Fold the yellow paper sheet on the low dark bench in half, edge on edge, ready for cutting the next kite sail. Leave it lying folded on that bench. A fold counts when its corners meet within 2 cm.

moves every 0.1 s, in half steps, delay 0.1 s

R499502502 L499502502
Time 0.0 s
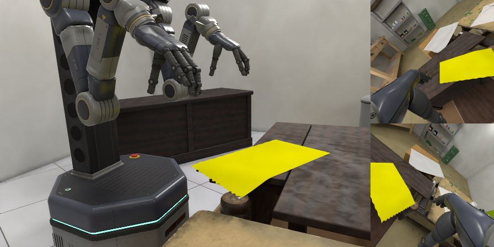C513 R492514401500600500587500451096t515488623i521606624m504606625r487607622l472604602e437527438 L534511490500600500412500548096t515512623i521394624m504394625r487393622l472396602e488527530

Lm500502500
Li498500500m500519499r500511501l500502501
Li496500500m500544485r500542494l502524507
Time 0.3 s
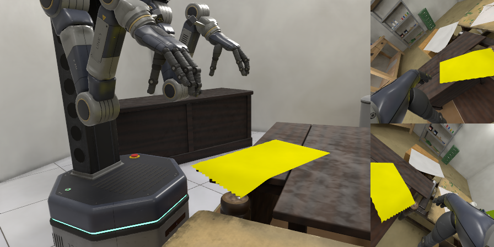C513 R492514402500600500587500451096t515488623i521606624m504606625r487607622l472604602e437527438 L534511491500600500412500548096t515512623i521394624m504399625r487396622l472396603e488527530

Li495500500m501555462r502564467l506554496
Lm502541456r503551448l507561468
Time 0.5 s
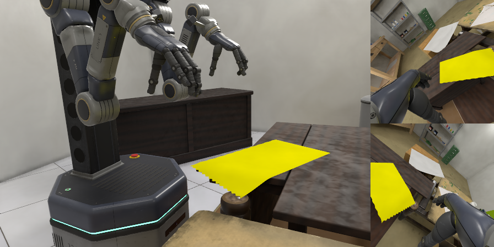C513 R492514402500600500587500451096t515488623i521606624m504606625r487607622l472604602e437527438 L534511491500600500412500548080t515512623i517394624m504438609r488437614l474423609e488527530

Li498500500m502518469r502524456l505539455
Lm501504487r501504479l501511465
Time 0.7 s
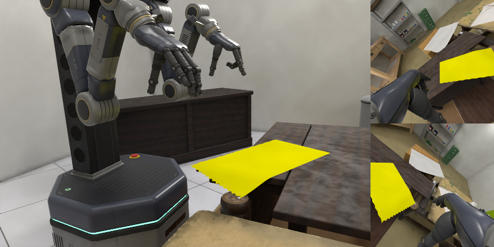C513 R492514402500600500587500451096t515488623i521606624m504606625r487607622l472604602e437527438 L534511491500600500412500548071t515512623i516396624m506456582r490460575l479462577e488527530

Lm500501494l500499484
Lm500500495r500500498l500499494
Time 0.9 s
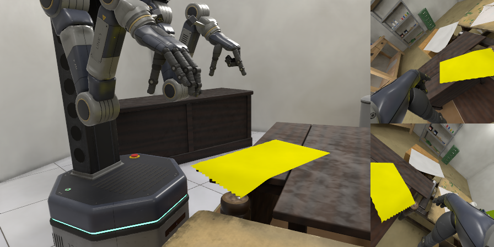C513 R492514402500600500587500451096t515488623i521606624m504606625r487607622l472604602e437527438 L534511491500600500412500548072t515512623i516395624m506456578r490461570l478461563e488527530

Rt507504501i500503499m500501500 Lr500499496l501500497
Rt537526501i501509496m500509499r500504499
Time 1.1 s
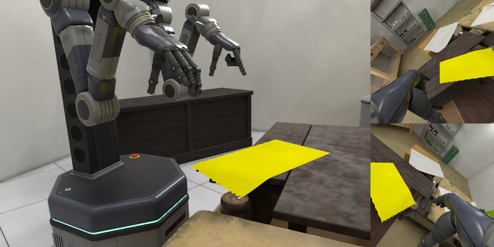C513 R492514402500600500587500451096t516489623i521606624m504606625r487607622l472604602e437527438 L534511491500600500412500548072t515512623i516394624m506456575r490461569l479461561e488527530

Rt558557487i503525486m500522495r499513495l497504497
Rt550582467i505530479m500539483r497528485l494509493
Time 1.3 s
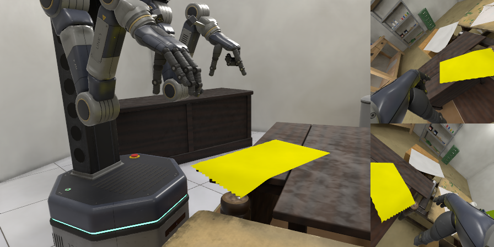C513 R492514402500600500587500451089t552511624i522615620m504616624r487612620l471605602e437527438 L534511491500600500412500548072t515512623i516394624m506456574r490460567l479461560e488527530

Rt510588453i505530475m500535479r496531480l490516486
Rt486562464i503516485m501522483r496521484l491516485
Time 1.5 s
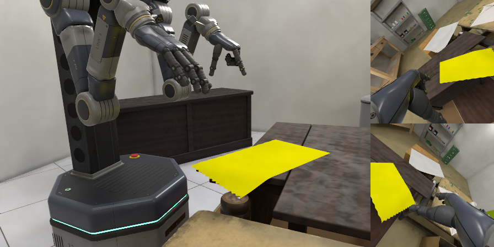C513 R492514402500600500587500451055t579570595i525635606m504644611r485633608l467611598e437527438 L534511491500600500412500548072t515512623i516394624m506456574r490460567l479461560e488527530

Rt480532480m501509491r498511489l493513487
Rt487512493i500503496l497505494
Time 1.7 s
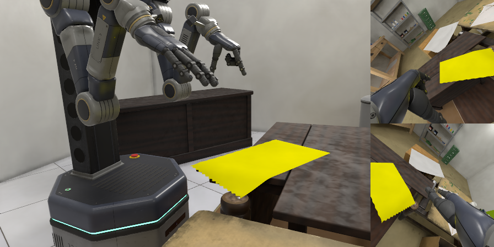C513 R492514402500600500587500451033t563599577i527642599m504652603r483642600l461620589e437527438 L534511491500600500412500548072t515512623i516394624m506456574r490460567l479461560e488527530

R498500499t492505498l499503496 Lt500499500i500501500
R489492472500492500500t496502499 L493506483505514494500t500497501i500503501r500500499l500500499
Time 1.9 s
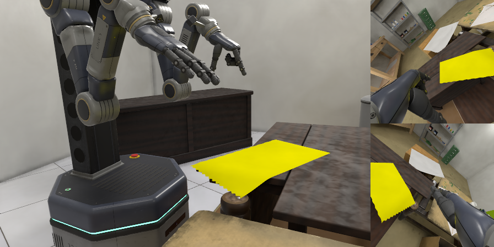C513 R492513401500600500587500451029t557603575i526641600m505653602r483644598l460622586e437527438 L534511491500600500412500548071t515512623i516395624m506456574r490460567l479461560e488527530

R474480431501482503500i500501499 L482512455514536485500t500493502i500507502m500500498r500500498l500500498
R472474421501480503500t500500499i500501499e517474417 L481514448516540481500i500505502m500500499
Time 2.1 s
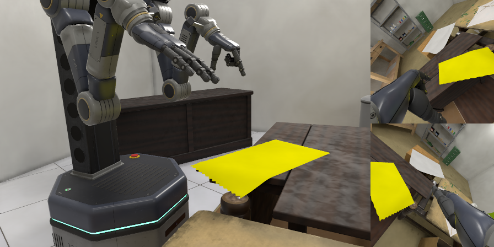C513 R489511394499600500590501457028t555604575i526641600m505653602r483644597l460623585e441525433 L532512486505600505420501560067t515509624i516398625m506456574r490460566l479461559e487528531

R478480440501484503500e479478412 L485510462513532487500t500497501i500502501l500500499
R480486454500490504500i500501498e466480425 L486508473510524489500t500501500i500498500m500500501r500500501l500500501
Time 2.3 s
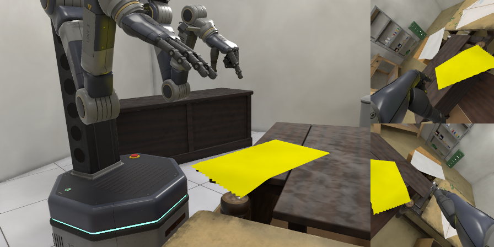C513 R487509387498600501593502464029t556604574i526642599m505653602r483644597l460623585e438523423 L531513481512599510428502569063t515506625i516400626m506456573r490460565l479461558e487528530

R484488461499490502500e471480441 L490508475507522490500t500503499
R484488461500490500500e476480448 L490510475507522490500t500501500i499500500
